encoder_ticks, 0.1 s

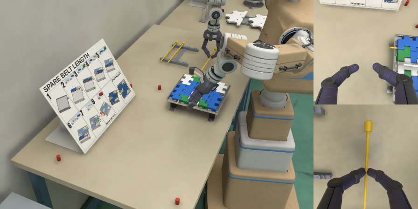R joints 108 31 -115 128 -68 2 22, 301 -224 926, 0 -1 -100, -95 30 0, 0, tips 0 -8 145, 0 9 146. L joints 121 53 -118 140 -67 -20 -105, 387 289 1003, 49 -7 -87, -13 -99 0, 28, tips 0 22 146, 0 -22 146. Torso joints 525. Base. Camera 385 1375 1830, 10 -78 -61, -99 -12 0
3280,2400,734,3504,1269,2071,2294,0,0,-8,145,0,9,146,3428,2650,704,3640,1284,1820,857,28,0,22,146,0,-22,146,525,0,0,2048

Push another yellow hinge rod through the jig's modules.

3264,2326,762,3515,1270,2068,2382,0,0,7,138,0,-14,134,3428,2651,705,3640,1285,1820,856,28,0,23,146,0,-22,146,525,0,0,2048
